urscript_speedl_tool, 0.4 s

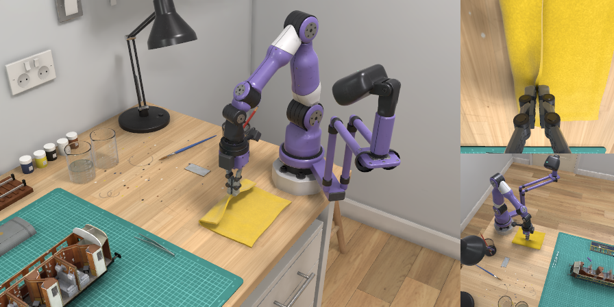R 9 745 1043, -1 100 1, 85 1 -53, 2. Camera 807, 0 52 85, 100 0 0

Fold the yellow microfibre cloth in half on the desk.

speedl(in_tool([-0.002, 0.135, 0.017, 0.00, 0.00, 0.00]), a=5)
rq_move(254)
